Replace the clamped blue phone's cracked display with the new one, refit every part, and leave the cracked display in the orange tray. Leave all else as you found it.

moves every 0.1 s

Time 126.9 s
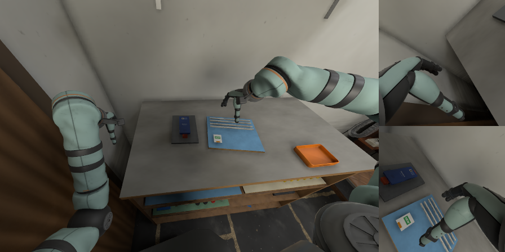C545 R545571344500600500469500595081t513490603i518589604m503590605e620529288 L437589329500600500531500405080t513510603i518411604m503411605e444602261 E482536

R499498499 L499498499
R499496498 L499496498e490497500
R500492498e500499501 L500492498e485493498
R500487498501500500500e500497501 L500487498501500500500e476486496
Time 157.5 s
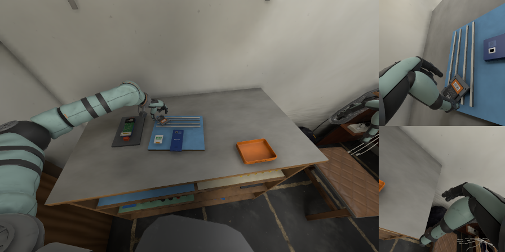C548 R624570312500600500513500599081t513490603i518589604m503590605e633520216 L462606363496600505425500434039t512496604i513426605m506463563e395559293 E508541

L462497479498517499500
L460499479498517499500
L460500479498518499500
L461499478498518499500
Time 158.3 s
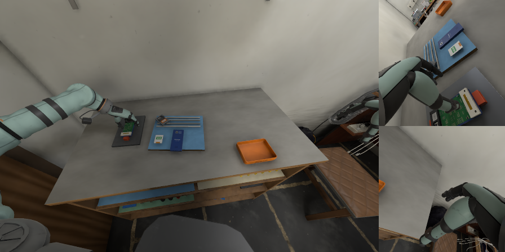C548 R624570313500600500513500599081t513490603i518589604m503590605e634520216 L430606345500600501402501480039t513497604i513425605m506463563e380555275 E508541

L480508488498510500500
L491511494
L497507498
L499502499
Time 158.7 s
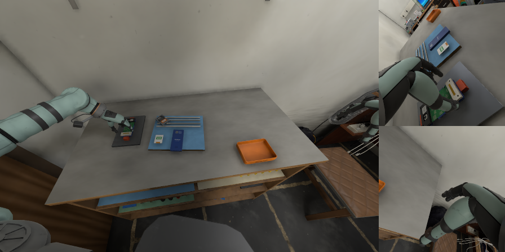C548 R624570313500600500513500599081t513490603i518589604m503590605e634520216 L424610342501600500401501489039t513497604i513425605m506463563e380556274 E508541

hold
L500499498
L500500498
L500505499500501500500
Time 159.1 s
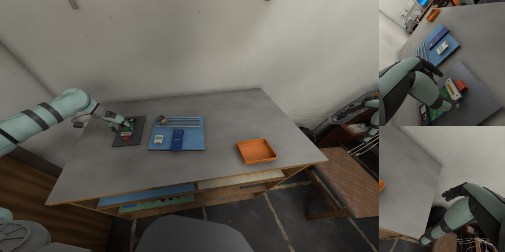C548 R624570313500600500513500599081t513490603i518589604m503590605e634520216 L424610342500600500401500489039t513497604i513425605m506463563e380556274 E508541

L501510499
L501511499
L500509499501500501500
hold
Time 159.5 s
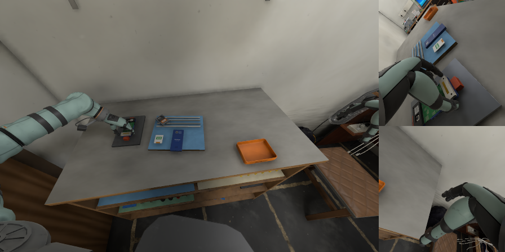C548 R624570313500600500514500599081t513490603i518589604m503590605e634520216 L424615342500600500401500490039t513497604i513425605m506463563e380559274 E508541

L500500499
hold
Lt500495500i500505500
hold
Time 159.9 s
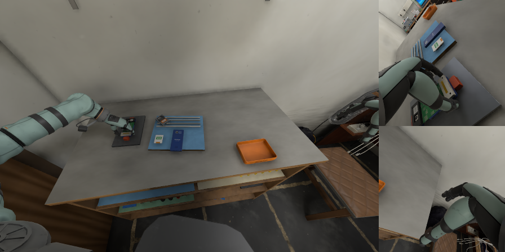C548 R624570313500600500514500599081t513490603i518589604m503590605e634520216 L424616342500600500401500490036t513494604i513428605m506463563e380559274 E508541

Lt500495500i500505500
Lt500496500i500505500
Lt500496500i500505500
Lt500496500i499500500
Lt500496500i500505500
Lt501486499i501515498m500500498
Lt502477496i503525495m500500497
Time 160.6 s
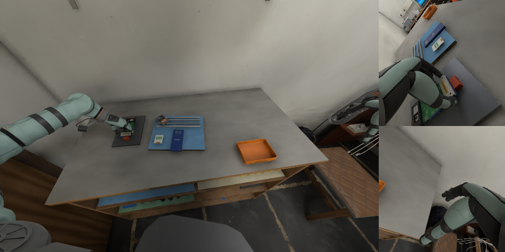C548 R624570313500600500514500599081t513490603i518589604m503590605e634520216 L424615342500600500401500490029t512489605i512433605m506463562e380559274 E508541

Lt502475495i503526494
L500499499500500501500t502473494i503527493m500500497
L500498499499500504500m500500497
L500498499499500506500t502473493
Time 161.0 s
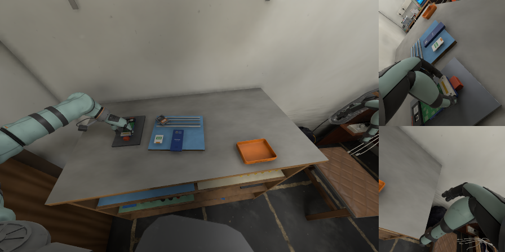C548 R624570313500600500514500599081t513490603i518589604m503590605e634520216 L424615342497600500401497490027t513488605i512434605m506463558e381559275 E508541

L501498499500500507500m500500497
L501497499500500507500
L500496500500500506500
L500495499500500502500m500500498
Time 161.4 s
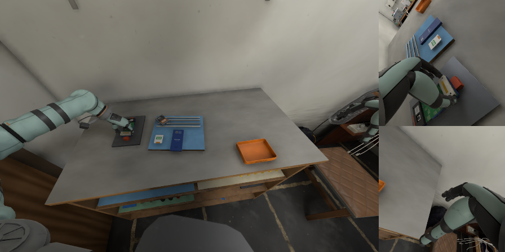C548 R624570313500600500513500599081t513490603i518589604m503590605e634520216 L424614342487599499401487490027t513488604i512434605m506463555e381557276 E508541

L499494499500500496500
L498494499500500492500
L498495499501500491500m500499498
L499497499501500493500
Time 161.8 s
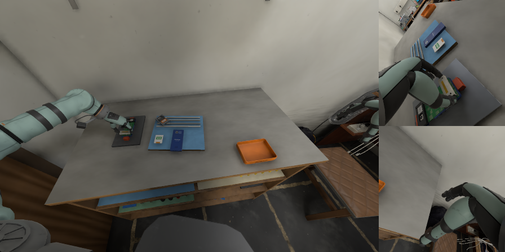C548 R624570313500600500513500599081t513490603i518589604m503590605e634520216 L424612342497600500401497490027t513488604i512434605m506463554e380557274 E508541

hold
L500498499500500499500
hold
hold
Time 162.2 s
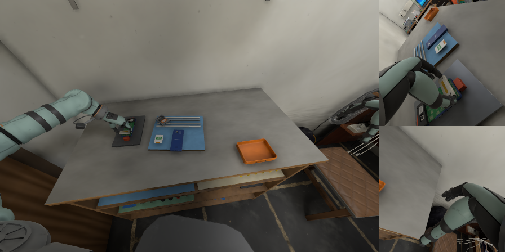C548 R624570313500600500514500599081t513490603i518589604m503590605e634520216 L424612342500600500401500490027t513488604i512434605m506462552e380558274 E508541

L500490498t501478496i503522495
L503482499500499500500t500482497i502519496
L519484504500494500500t500485498i501516497
L536489509500489500500t501486498i501514498e507498513
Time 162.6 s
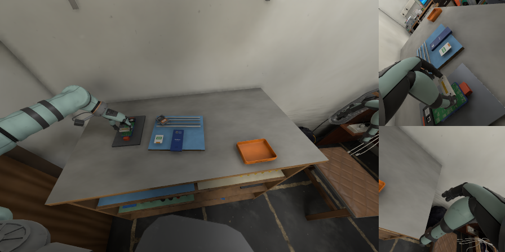C548 R624570313500600500514500599081t513490603i518589604m503590605e634520216 L428607343500600500401500486028t512489604i513434605m506462552e380556275 E508541

L546494512500486499500t501487498i501512498e511501518
L550497513500484499500t501488499
L551498513500484499500t501489499i501511499
L551498512500484499500i501510499
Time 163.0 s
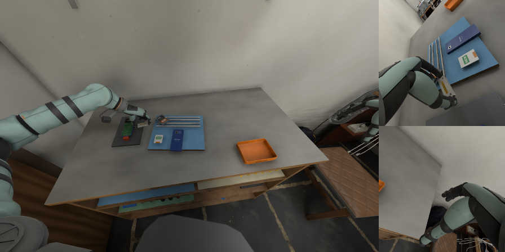C548 R624570312500600500514500599081t513490603i518589604m503590605e634520216 L449606349500600499407500464029t512489604i512434605m506462552e386557283 E508541

L552498512501484499500t501489499
L552498513501484500500t501490499
L551498513500484500500
L549500513500485499500
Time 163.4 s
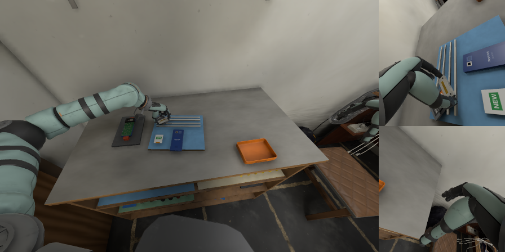C548 R624570312500600500514500599081t513490603i518589604m503590605e634520216 L472606355500600498418499442029t512489604i513434605m506462552e397559295 E508541

L542508511501487499500i501509499
L532516507501489500500
L518518503
L506515501501498499500
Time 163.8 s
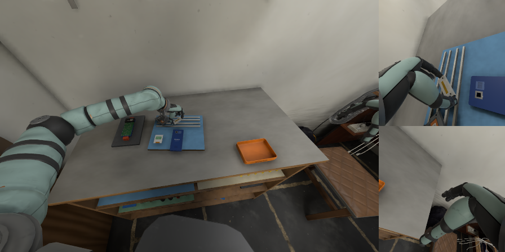C548 R624570312500600500514500599081t513490603i518589604m503590605e633520216 L486612359501600499428500431029t512489604i513434605m506462552e408563302 E508541

L500509500
hold
hold
hold
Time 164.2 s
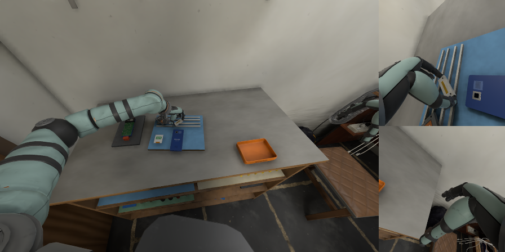C548 R624570312500600500514500599081t513490603i518589604m503590605e634520216 L487614360502600499428501430029t512489604i513434605m506462552e409565301 E508541

L499502498499499500500
L498505498499498500500
L498506499
L499504500t501493499i501507499
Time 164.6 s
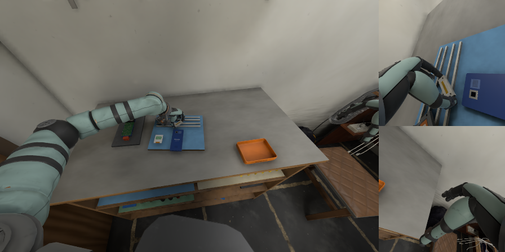C548 R624570312500600500513500599081t513490603i518589604m503590605e634520216 L486617359502600498430500429029t512489604i513433605m506462552e409566301 E508541

L499502499500500499500t500498500i500502500
Lt500501500i500499500
L499498499500500500500t500501500i500499500
Lt500502500i500498500
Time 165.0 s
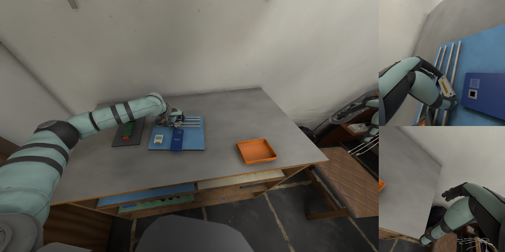C548 R624570312500600500513500599081t513490603i518589604m503590605e634520216 L486617359502600498430500429031t512491604i513432605m506462552e409567301 E508541

Lt500502500i500498500
Lt500505500i500495500m500500502
Lt500503500m500501505
hold
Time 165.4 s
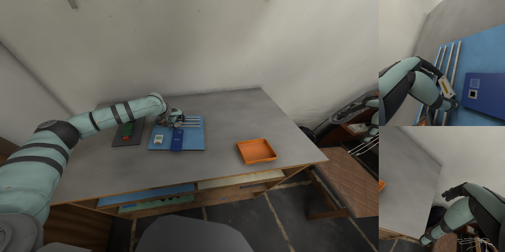C548 R624570312500600500513500599081t513490603i518589604m503590605e634520216 L486617359502600498430500429037t512495604i513427605m506463556e409567301 E508541

Lm500500505
L499498499t501500500m500500505
L499491499
L499483500m500500503
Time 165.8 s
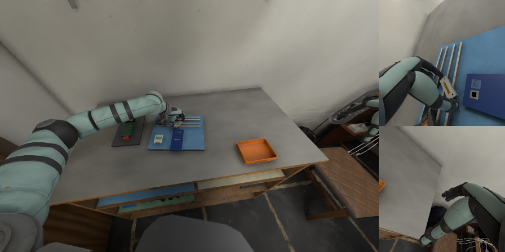C548 R624570312500600500513500599081t513490603i518589604m503590605e634520216 L486615359502600498430500429037t513495604i513427605m506463561e409566301 E508541

L498476500
L494472499500502500500t500502500i500498500
L478479501500507500500
L461489502500512500500
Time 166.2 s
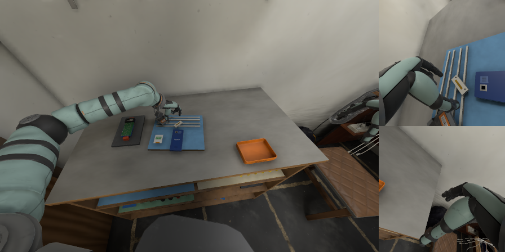C548 R624570312500600500513500599081t513490603i518589604m503590605e633520216 L479606360502600498424500434039t513496604i513425605m506463562e405560300 E508541

L452496503500514500500
L450498504500515500500
L449498504501515500500
L450498504501515501500
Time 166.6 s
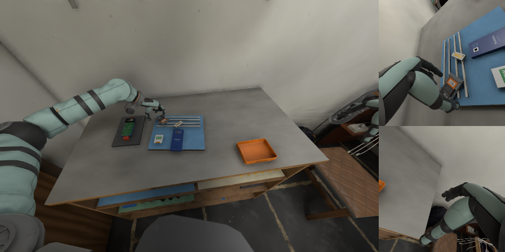C548 R624570312500600500513500599081t513490603i518589604m503590605e634520216 L458605362501600499412501453040t513496604i513425605m506463562e396559293 E508541

L451499504500515501500
L451499504500515501500
L450499504501515501500
L451499503501515501500
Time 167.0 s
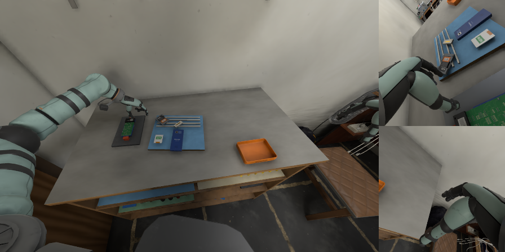C548 R624570312500600500513500599081t513490603i518589604m503590605e634520216 L435605364500600499403500475040t513496604i513425605m506463562e393560290 E508541

L456500503501514501500
L463502502500512501500
L477507501500507501500
L491510500500503501500
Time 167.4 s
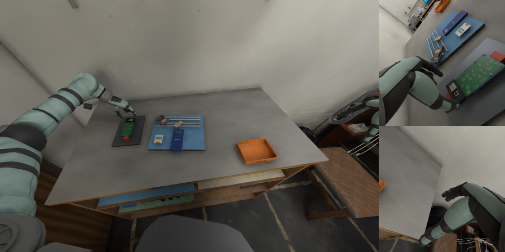C548 R624570312500600500513500599081t513490603i518589604m503590605e634520216 L422608364501600500401501489040t513496604i513425605m506463562e395561292 E508541

L497507499
hold
hold
hold
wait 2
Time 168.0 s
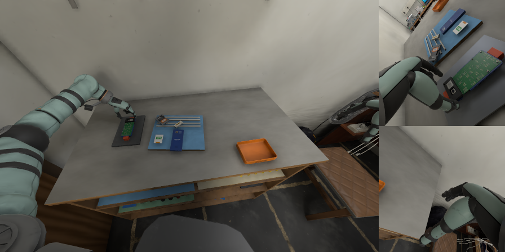C548 R624570312500600500514500599081t513490603i518589604m503590605e634520216 L422609365500600500401500490040t513496604i513425605m506463562e396562293 E508541

L501498499
hold
hold
hold
L500505500
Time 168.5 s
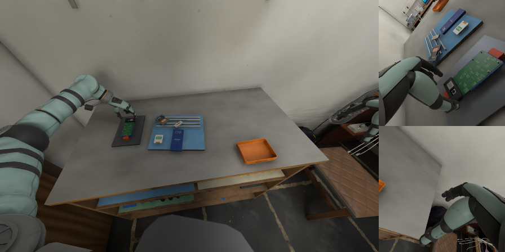C548 R624570312500600500513500599081t513490603i518589604m503590605e634520216 L422609365500600500401500490040t513496604i513425605m506463562e396562293 E508541

L501511500
L501512499
L500509499
L499504499
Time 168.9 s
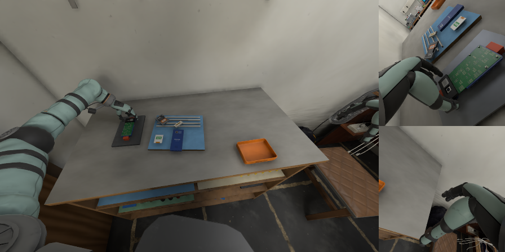C548 R624570312500600500513500599081t513490603i518589604m503590605e634520216 L422615365500600500401500489040t513496604i513425605m506463562e397564293 E508541

hold
hold
Lt500497500i500503500
Lt500495500i500505500
Lt500495500
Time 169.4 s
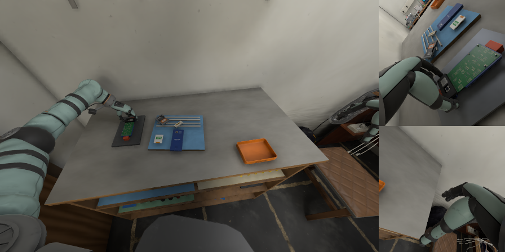C548 R624570312500600500514500599081t513490603i518589604m503590605e634520216 L422615365500600500401500490036t513494604i513427605m506463562e397564293 E508541

Lt500496500i500505500
Lt500496500i500505500
Lt500496500i500505500
Lt500496500i500499500
Lt500495500i500505500
Lt501485498i501516498m500500498
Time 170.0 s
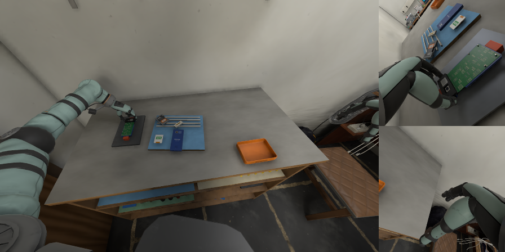C548 R624570312500600500514500599081t513490603i518589604m503590605e634520216 L422615365500600500401500490029t512489605i513432605m506463562e397564293 E508541

Lt502477495i503525494m500500497
Lt502475495i503526494
L501498499500500503500t502473494i503527493m500500497
L501497499500500506500
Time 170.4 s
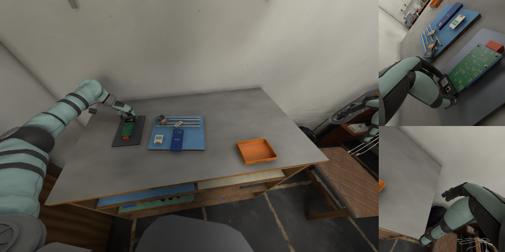C548 R624570312500600500513500599081t513490603i518589604m503590605e634520216 L422615365497600500401497490027t513488605i513434605m506463558e397564293 E508541

L501497499500500506500t502473493m500500497
L501496499499500506500
L501496499499500506500
L501495499500500505500m500500498
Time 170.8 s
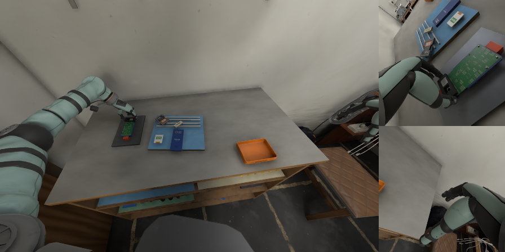C548 R624570312500600500514500599081t513490603i518589604m503590605e634520216 L422614365488599499401488490027t513488604i513434605m506463556e397562294 E508541

L500494499500500499500
L499494499501500493500
L498495498501500491500m500500498
L498496498501500492500
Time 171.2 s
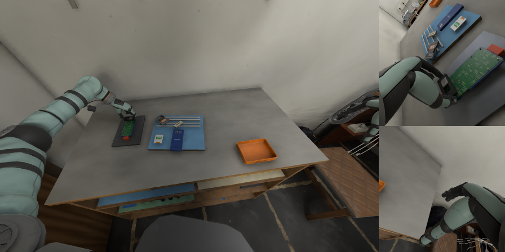C548 R624570312500600500513500599081t513490603i518589604m503590605e634520216 L422612365497600500401497490027t513488604i513434605m506463554e397562293 E508541

L498497499501500495500
hold
hold
L501491498t502476495i503524495m500499499
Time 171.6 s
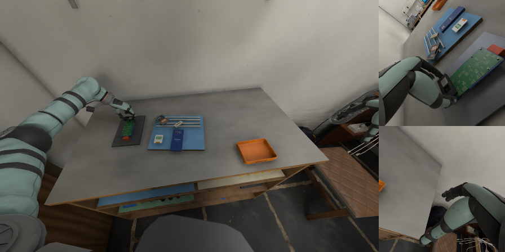C548 R624570312500600500514500599081t513490603i518589604m503590605e634520216 L422611365500600500401500490027t513488604i513434605m506463553e397563293 E508541

L503484498500499500500t501480496i502520496
L515484497500495500500t501483497i501517497
L529487496499490500500t501486498i501515498e493493495
L539492495499486500500t501487498i501513498e494494496
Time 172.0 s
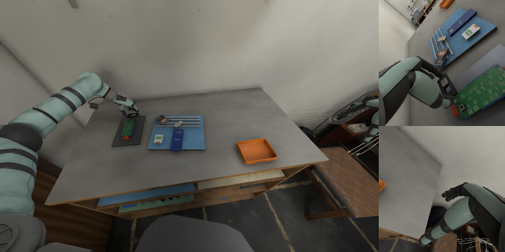C548 R624570312500600500514500599081t513490603i518589604m503590605e634520216 L431605364499600499402499479028t513488604i513433605m506462552e394560291 E508541

L544497494500484500500t500488498i501512498
L546499494501483499500t501489499
L546499494500483499500i501511499
L546498494500484499500t501490499i501510499
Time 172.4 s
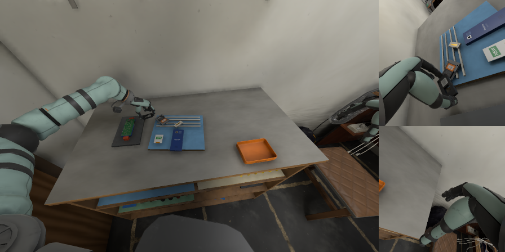C548 R624570312500600500514500599081t513490603i518589604m503590605e634520216 L451605362499600499411499455029t513489604i513433605m506462552e393559291 E508541

L547498494500484500500
L546498494500483500500t500490499
L544501494501484499500
L535509495501488499500
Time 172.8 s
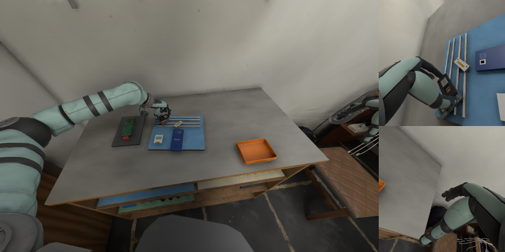C548 R624570312500600500514500599081t513490603i518589604m503590605e634520216 L471607360499600500424499435029t512489604i513433605m506462552e398558296 E508541

L524517496500491500500i501509499
L513517498
L504513499500498499500
L499507499
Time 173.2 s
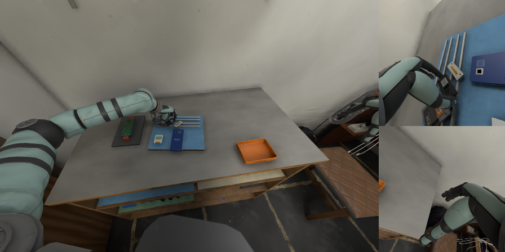C548 R624570312500600500513500599081t513490603i518589604m503590605e634520216 L476614360500600499429499430029t512489604i513433605m506462552e402562298 E508541

hold
hold
hold
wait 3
L498498499
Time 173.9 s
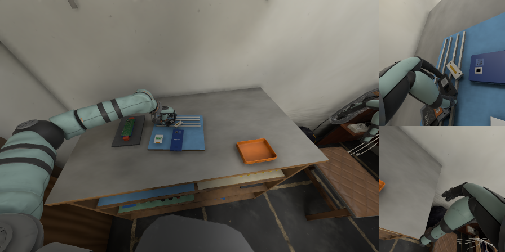C548 R624570312500600500513500599081t513490603i518589604m503590605e634520216 L476614360500600499429499430029t512489604i513433605m506462552e402563298 E508541

hold
hold
L500499499
hold
L500502499
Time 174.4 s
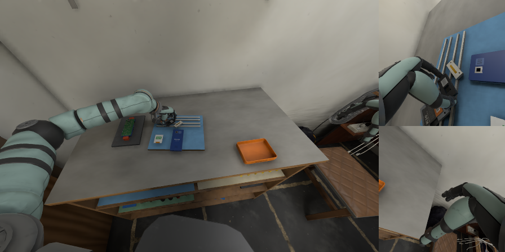C548 R624570312500600500514500599081t513490603i518589604m503590605e634520216 L476614360500600499429499430029t512489604i513433605m506462552e402563298 E508541

L499505498500499501500
L499506498
L500504499t501493499i500507499
L499502499t500498500i500502500
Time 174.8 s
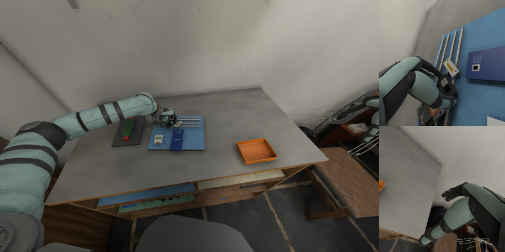C548 R624570312500600500513500599081t513490603i518589604m503590605e634520216 L476617360499600499429499429029t512489604i513433605m506462552e403564298 E508541

Lt500501500i500499500
Lt500501500i500499500
Lt500502500i500498500
Lt500502500i500498500
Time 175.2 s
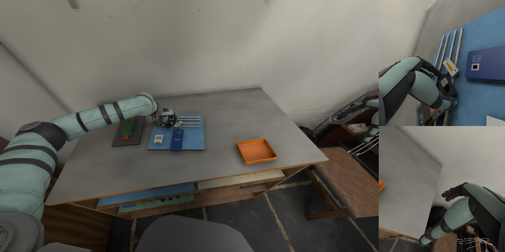C548 R624570312500600500514500599081t513490603i518589604m503590605e634520216 L476617360499600499429499429032t512491604i513431605m506462552e403564298 E508541

Lt500505500i500495500m500500502
Lt500504500i500496500m500501505
L500498499m500502506
Lt500501500m500501506
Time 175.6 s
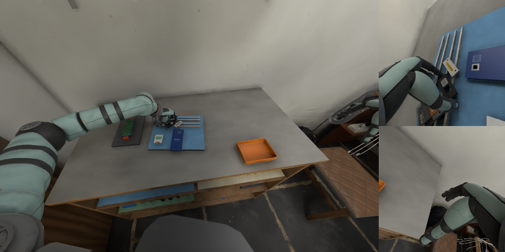C548 R624570312500600500513500599081t513490603i518589604m503590605e634520216 L476617360499600499430499429037t512495604i513427605m506464557e403564298 E508541

Lm500500505
L499494499
L499490499m500500502
L499489499t500499500
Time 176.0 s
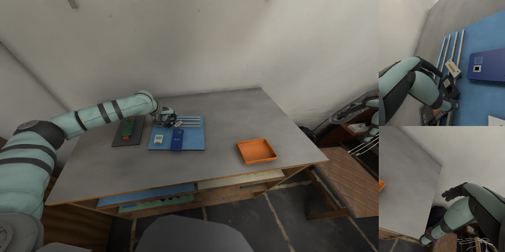C548 R624570312500600500513500599081t513490603i518589604m503590605e634520216 L476615360499600499430499429038t512495604i513427605m506463562e402563298 E508541

L500490499
L500493499
hold
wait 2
Lt500501500i500499500m499500501
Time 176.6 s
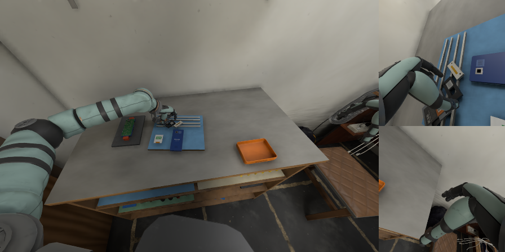C548 R624570312500600500513500599081t513490603i518589604m503590605e634520216 L476613360499600499430499429037t512495604i513427605m506464562e402562298 E508541

Lt500504500i501495500m499499510
Lt500509500i503490500m498491527
Lt500513499i504488499m498467539
Lt501512499i504489499m499450532
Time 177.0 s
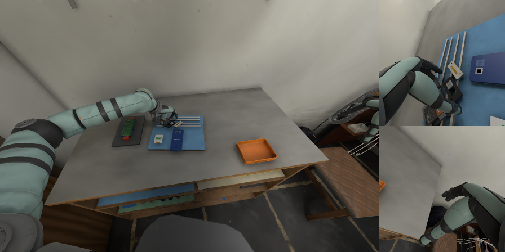C548 R624570312500600500513500599081t513490603i518589604m503590605e634520216 L476613360499600499430499429062t512506604i516415605m503446598e402562298 E508541

Lm500462515
Lm501478502
Lt500501500m500490499
hold
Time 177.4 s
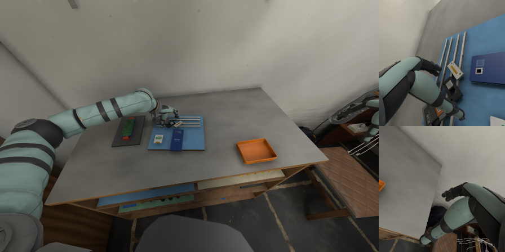C548 R624570312500600500514500599081t513490603i518589604m503590605e634520216 L476613360499600499430499429080t513511603i518410604m503413605e402562298 E508541

hold
L498490499
L493481499500502500500t500496501i500506501m500504500
L478481499500507500500t500491501i500512501m500509500
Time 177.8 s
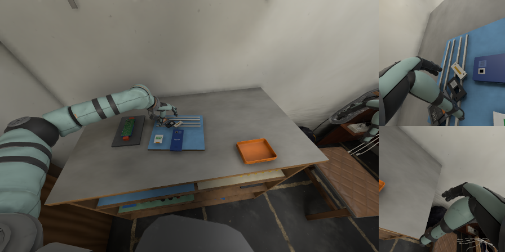C548 R624570312500600500513500599081t513490603i518589604m503590605e633520216 L473608359499600499427499431080t513509604i518414605m503413605e401560298 E508541

L463486499500513500500t500487501i500515501m500513500
L454492500500517499500i500513500m500513500
L450497500500518499500t500492500i500512500m500512500
L449499500500518500500t500496499i500505500m500510500
